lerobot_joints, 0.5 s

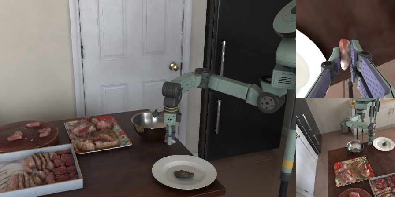R joints 10 98 -83 100 -81 95 75, 613 333 77, 0 0 -100, 27 -96 0, 14. Torso joints 580. Camera 78 1705 814, 40 -85 -34, -90 -43 1
{"j1.pos": 9.8, "j2.pos": 98.3, "j3.pos": -83.2, "j4.pos": 99.6, "j5.pos": -80.7, "j6.pos": 95.1, "j7.pos": 74.9, "grip.pos": 12, "t1.pos": 580.1}

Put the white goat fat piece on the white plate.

{"j1.pos": 8.1, "j2.pos": 99.3, "j3.pos": -82.6, "j4.pos": 99.6, "j5.pos": -79.6, "j6.pos": 95.7, "j7.pos": 76.7, "grip.pos": 10, "t1.pos": 580.1}
